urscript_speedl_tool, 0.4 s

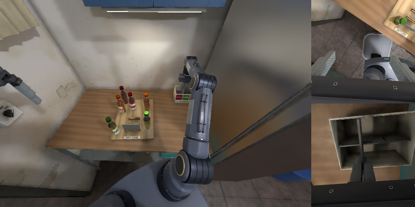R 235 556 677, 0 100 0, 100 0 -3, 2. L -425 233 198, 0 100 0, 91 0 42, 110. Base. Head -25 48. Camera 707, 0 75 67, 100 0 0

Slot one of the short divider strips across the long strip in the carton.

speedl(in_tool([-0.001, 0.001, 0.018, 0.00, 0.00, 0.00]), a=5) # right
rq_move(255) # right
speedl(in_tool([0.000, 0.000, 0.000, 0.00, 0.00, 0.00]), a=5) # left
rq_move(0) # left
set_base([0.000, 0.000, 0.000])
set_head([0.00, 0.00])
